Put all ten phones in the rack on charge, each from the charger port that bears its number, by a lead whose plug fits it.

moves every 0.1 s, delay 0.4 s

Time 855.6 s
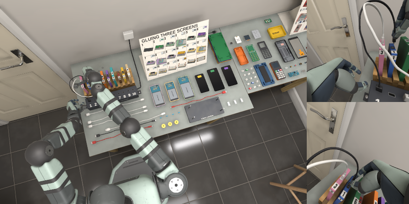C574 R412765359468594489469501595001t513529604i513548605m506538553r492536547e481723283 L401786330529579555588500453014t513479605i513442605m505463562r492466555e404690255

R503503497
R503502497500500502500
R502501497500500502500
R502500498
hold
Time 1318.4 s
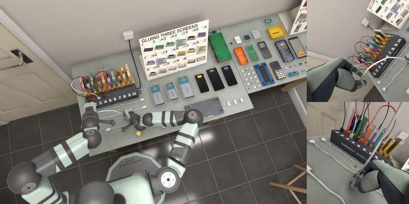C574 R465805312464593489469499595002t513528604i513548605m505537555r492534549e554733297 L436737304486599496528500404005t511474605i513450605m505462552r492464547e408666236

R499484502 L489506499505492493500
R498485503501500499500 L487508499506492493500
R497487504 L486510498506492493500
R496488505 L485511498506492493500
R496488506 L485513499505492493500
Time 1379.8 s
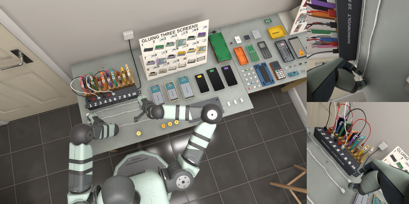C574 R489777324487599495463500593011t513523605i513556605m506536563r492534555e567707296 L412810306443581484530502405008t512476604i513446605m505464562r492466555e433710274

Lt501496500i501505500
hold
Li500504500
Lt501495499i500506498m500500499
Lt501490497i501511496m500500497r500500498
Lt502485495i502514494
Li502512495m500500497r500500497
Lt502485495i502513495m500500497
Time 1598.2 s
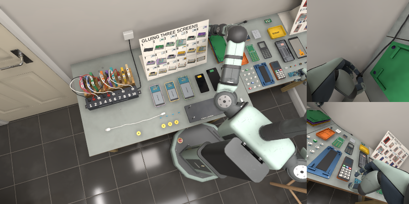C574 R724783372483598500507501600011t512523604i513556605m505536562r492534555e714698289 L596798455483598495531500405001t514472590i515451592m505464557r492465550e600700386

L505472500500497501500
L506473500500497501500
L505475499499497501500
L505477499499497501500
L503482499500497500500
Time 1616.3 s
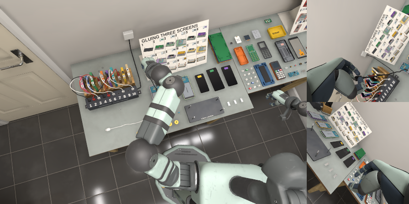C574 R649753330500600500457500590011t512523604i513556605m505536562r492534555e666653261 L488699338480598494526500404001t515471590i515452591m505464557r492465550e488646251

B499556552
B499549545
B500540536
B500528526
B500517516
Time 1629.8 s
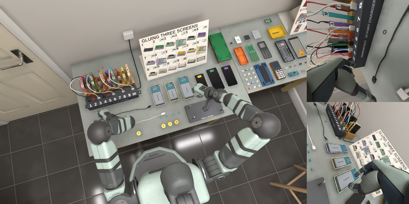C574 R564774340499600500433499574011t512523604i513556605m505536562r492534555e596673279 L429794307445581477541503409061t513511603i513411604m505464562r492466555e446697274

hold
hold
hold
hold
hold
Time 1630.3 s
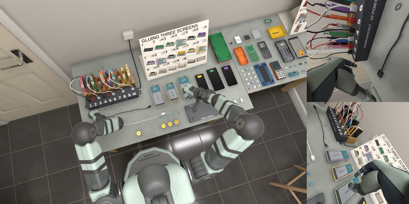C574 R557774339499600500433499575011t512523604i513556605m505536562r492534555e592673278 L421794307445581477541502409061t513511603i513411604m505464562r492466555e442697274

hold
hold
hold
L499501499t500498501i500502501
L499503499t500495501i500505501
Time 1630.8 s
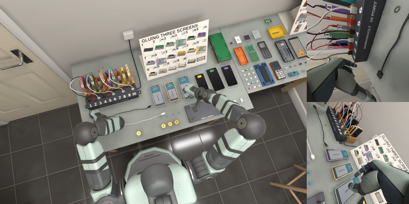C574 R555773340500600500433500574011t512523604i513556605m505536562r492534555e591673279 L420795307446581477541502409061t513511603i513411604m505464562r492466555e442697274

L500504498500501500500t500491501i500509501
L501506498t500489501i500510501
L501507498500502500500t500490501i500510500
L501508498t500494500i500509499
L500507499501501500500t500497499i500510500
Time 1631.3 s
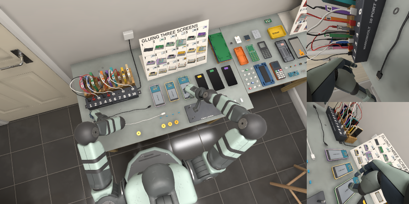C574 R556773340499600500433500574011t512523604i513556605m505536562r492534555e591673279 L420795307446581477541502409058t513509604i513413605m505464562r492466555e442697274

L500507499501501500500t500497498i500511500
L500507499t500494499i500511500
L501507499t500491500i500510500
L501507499t500490500i500505500
L500508498t500489500i500505500
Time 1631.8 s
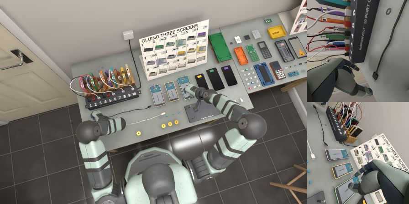C574 R556774340499600500433500574011t512523604i513556605m505536562r492534555e591673279 L421799307445581479539503408036t513496605i513431605m505464562r492466555e443701276

L499507498t500490500
L499506498t500498500i500506499
L500505498t500501500i500502500
L500504499t500498500
Lt500498500i500501500
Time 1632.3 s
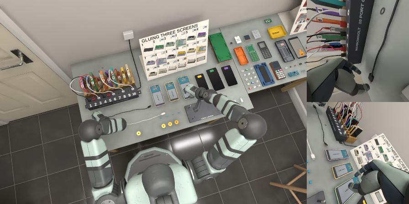C574 R556774340499600500433500574011t512523604i513556605m505536562r492534555e591673279 L421803307445581479539503408018t513484605i513442606m505464562r492466555e443704278

Lt500493499i500505499m500500499r500500499
Lt500497500i500499500m500500501r500500501
Lt500498500m500500501r500500501
hold
L499502498
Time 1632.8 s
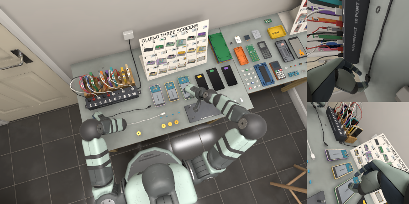C574 R556774340499600500433500574011t512523604i513556605m505536562r492534555e591673279 L421805307445581479539503408011t513479605i513447605m505464562r492466555e444706278

L498504499
L498505499
L498505499
L498505499
L499503499
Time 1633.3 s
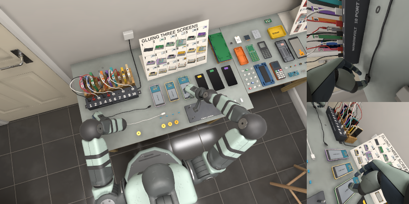C574 R556774340499600500433500574011t512523604i513556605m505536562r492534555e591673279 L421806306445581479539503408009t513476605i513445605m505464563r492466556e444706279

L500502499
L500502498
L499502498
L499502499
hold
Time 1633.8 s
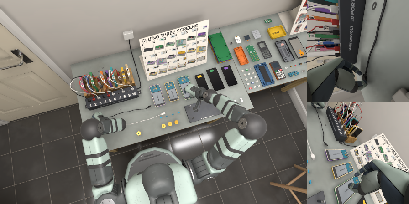C574 R556774340499600500433500574011t512523604i513556605m505536562r492534555e591673279 L421808307445581479539503408009t513476605i513445605m505464563r492466556e443708279

hold
hold
hold
L499501499
L499502499
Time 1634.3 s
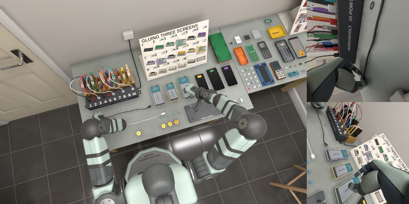C574 R556774340499600500433500574011t512523604i513556605m505536562r492534555e591673279 L421809307445581479539503408009t513476605i513445605m505464563r492466556e444709280

L499502498
L499502498
Lt501499500
Lt501496500i500504500
Lt501495500i500505500
Lt501495500i500506500
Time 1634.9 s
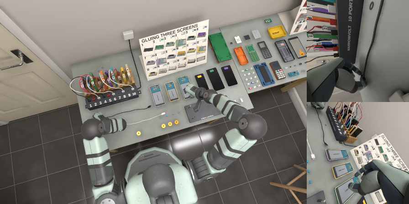C574 R556774339499600500433499574011t512523604i513556605m505536562r492534555e591673279 L421810307445581480539503408009t512476604i513445605m505464563r492466556e444709280

Lt502494500i501507500
L499501498t502495499i501505499m500500499r500500499
Lt502490497i502510496m500500498r500500498
Lt503485495i503515494m500500497r500500497
Li503515494
Lt502485495i502516494m500500497r500500498
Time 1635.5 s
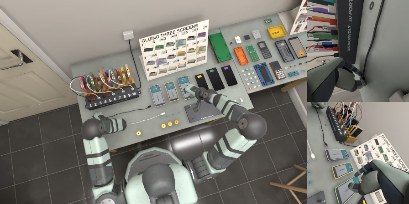C574 R556774340499600500433500574011t512523604i513556605m505536562r492534555e591673279 L421810307445581480538503408005t511474605i513448607m505464563r492466556e444709280

Lr500500498
Lm500500497r500500498
hold
Li503516494m500500497r500500498
hold
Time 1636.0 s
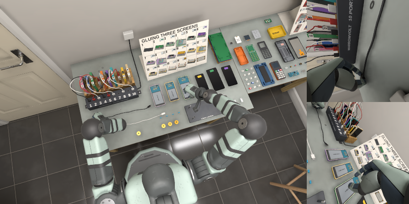C574 R556774340499600500433500574011t512523604i513556605m505536562r492534555e591673279 L420810307445581480539503408003t511472604i513449606m506463559r492466553e444709280

hold
Lm500500498r500499498
hold
hold
R496500499 L500496498m500499499r500499499
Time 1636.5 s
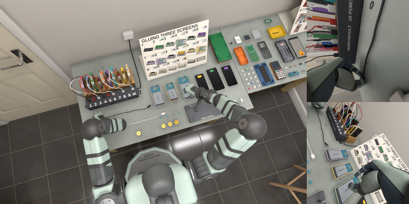C574 R556774340499600500433500574011t512523604i513556605m505536562r492534555e591673279 L420810307445581480539503408003t511472604i513449606m506463555r492466550e444709280

R492500498 L501490498t503480492i504521491
R487501497 L501483500500500499500t503482493i503520492r500499499
R484502496500501500500 L502477500500501498500t502488496i502514495
R483503495500502500500 L503472500501501496500t502490497i501512496
R482504495500503500500 L503470500502501495500
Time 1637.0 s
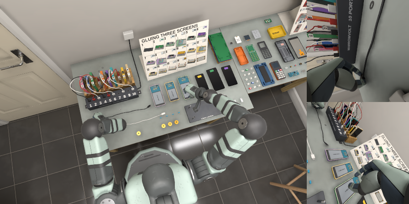C574 R555774340499600500433500574011t512523604i513556605m505536562r492534555e591673279 L421809306445581480539503408003t511472605i513449606m506463553r492465548e444708279

R482504494500503499500 L503469500502501494500
R481504494501503499500 L504468500501501494500i502511497
R481504493501503500500 L505469500501501494500
R481504493500504500500 L506469501502502494500
R481503494500504500500 L507470501502502494500e487480477
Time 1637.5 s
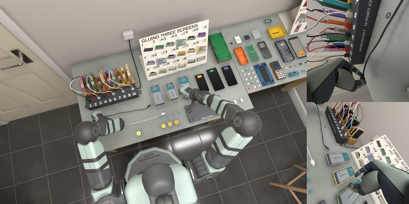C574 R548775338499600500435500576011t512523604i513556605m505536562r492534555e586673281 L422797307449584481537502407004t512473604i513449606m506462553r492464547e441697274

R479504494500504500500 L508470500502501494500
R479505494501504499500 L508471501501501494500
R479505495501504499500 L510473502501501494500
R479505495501505499500 L512474503502501494500
R479505495500505499500 L514474504502502495500
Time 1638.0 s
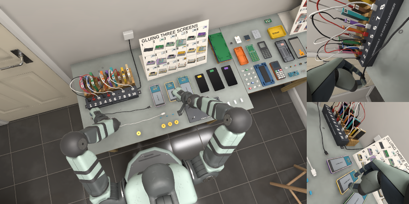C574 R537778335500600500441500580011t512523604i513556605m505536562r492534555e575672285 L426780308458590485535501406004t512473605i513449606m506462553r492464547e433681259

R478505495500505499500 L515473505502502495500
R478505496501505499500 L516473504502501494500
R478507496501505500500 L516473504502501494500e496493486
R478507496501504500500 L516474503501501494500
R478507496501505499500 L515473502501502494500
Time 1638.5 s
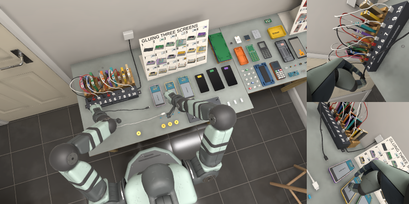C574 R527781333502600501447500585011t512523604i513556605m505536562r492534555e564671286 L431768310466593489533500406004t512473605i513449606m506462553r492464547e432675251

R477506497501505499500 L514472502502502494500
R476506495501506498500 L512472502502501495500
R475507494501506498500 L512472502502501495500
R475507494501506498500 L511474502501501495500
R477505495501506499500e478510499 L510476502501501496500
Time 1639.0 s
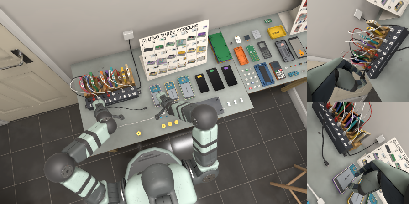C574 R516784332503600502454500589011t512523604i513556605m505536562r492534555e548673286 L440754312476597492530500405004t512473604i513449606m506462553r492464547e431671243

R482504495500504499500 L508481501501501497500
R487503496500503500500e493507504 L506486501501501498500
R493501497 L503493500
L501497500
hold
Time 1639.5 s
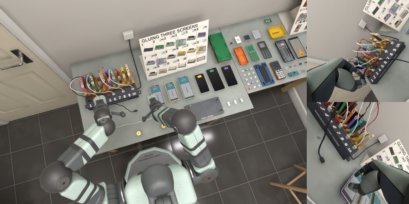C574 R503788329506600503464500593011t512523604i513556605m505536562r492534555e532677283 L445741314484599495528500404004t512473604i513449606m506462553r492464547e431667237

hold
hold
hold
R502500500 L502499499
hold
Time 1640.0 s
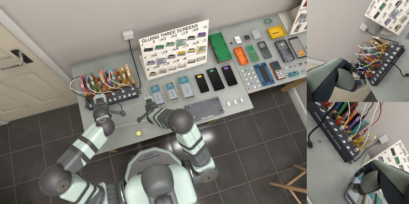C574 R499789328507600502467500594011t512523604i513556605m505536562r492534555e530679284 L446738314486599496527500404004t512473604i513449606m506462553r492464547e431667235

R502499500
L501500500
hold
L501500499
hold
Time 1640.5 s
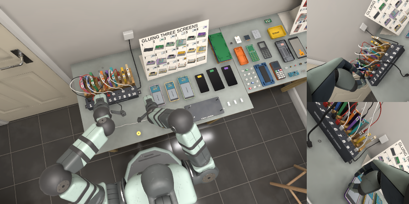C574 R500789328507600502466500594011t512523604i513556605m505536562r492534555e530679284 L447738314486599496528500404004t512473604i513449606m506462553r492464547e431667235

hold
hold
R497501498501500499500e498504503 L498499498
R492503496501501499500 L495499497
R486505495500501499500e494510506 L490499495
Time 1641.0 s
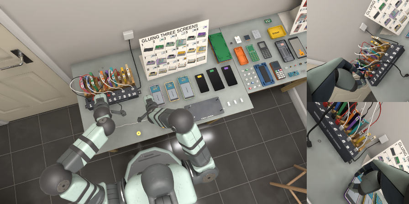C574 R500788329507600502466500594011t512523604i513556605m505536562r492534555e531679284 L447738315486599496528500404004t512473604i513449606m506462553r492464547e431667235

R482506494500501499500e494513509 L487499495
R479507493501501498500e491516510 L486500495
R477508493501502498500e486518508 L485500494
R476509492501502498500e485519507 L484499493
R478509492501502498500e486520506 L483498493
